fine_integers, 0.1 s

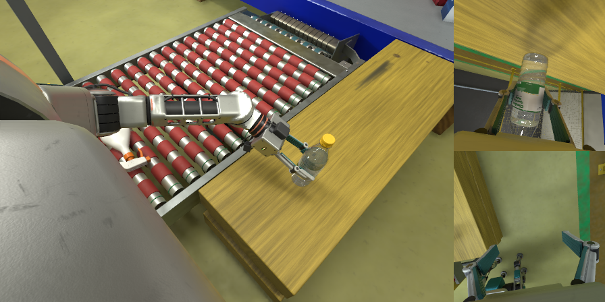R 705 -426 414, 0 0 -100, 0 -100 0, 144. L 705 172 126, 34 -80 -49, 93 38 2, 58. Camera 281 54 724, 39 43 -81, 74 -67 0
70502,-42571,41377,-31407,16,-23,14391,70470,17207,12644,12128,17908,-6883,5824

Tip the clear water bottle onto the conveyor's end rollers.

70494,-42560,41295,-31413,18,-9,14399,68696,22225,13848,13167,18639,-6184,5230
